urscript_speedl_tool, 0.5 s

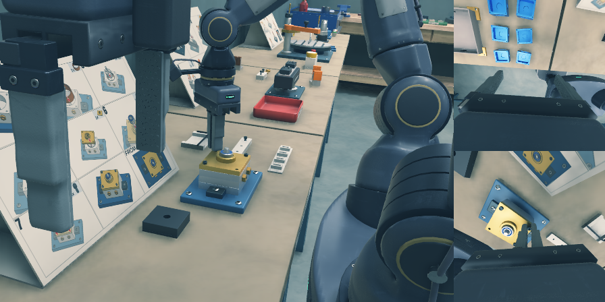R -1 322 860, 4 100 -2, -45 4 89, 7. L -65 119 268, 0 100 0, 28 0 96, 110. Base. Camera 402, 2 36 93, 100 -7 0

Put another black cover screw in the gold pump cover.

speedl(in_tool([0.003, -0.001, 0.001, 0.04, 0.07, 1.93]), a=5) # right
rq_move(255) # right
speedl(in_tool([-0.001, 0.001, 0.000, 0.00, 0.00, 0.00]), a=5) # left
rq_move(0) # left
set_base([0.000, 0.000, 0.000])
